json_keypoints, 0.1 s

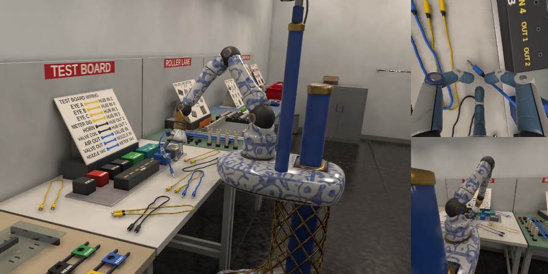R 450 42 65, 3 38 -93, 78 -59 -21, 21, tips 0 -19 133, 16 9 133, -16 9 133. Base. Camera -202 1513 597, 31 -92 -25, -94 -33 5
{"arm": {"points": [446.0, -3.0, 175.7, 433.6, 54.3, 68.9, 465.8, 29.9, 60.1], "thumb": [0.0, -19.2, 132.9], "index": [15.6, 9.2, 132.9], "middle": [-16.1, 9.4, 132.7]}, "base": [0.0, 0.0, 0.000]}

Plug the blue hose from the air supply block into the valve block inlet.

{"arm": {"points": [445.0, -2.6, 154.4, 435.1, 56.4, 48.5, 466.8, 33.7, 40.3], "thumb": [0.0, -19.2, 131.9], "index": [16.7, 9.2, 132.9], "middle": [-17.1, 9.4, 132.7]}}
